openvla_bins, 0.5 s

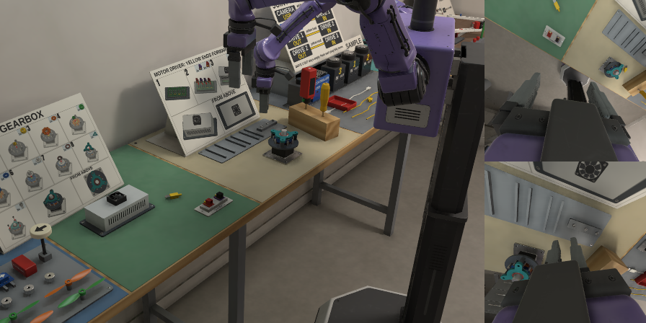R 77 -190 2005, -2 88 48, 15 -47 87, 22. L -3 -225 1500, -2 88 48, 32 -45 83, 94. Base. Camera 895, 2 -88 -48

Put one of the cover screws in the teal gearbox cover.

123 145 148 128 128 128 60 128 128 128 128 128 128 255 128 128 128
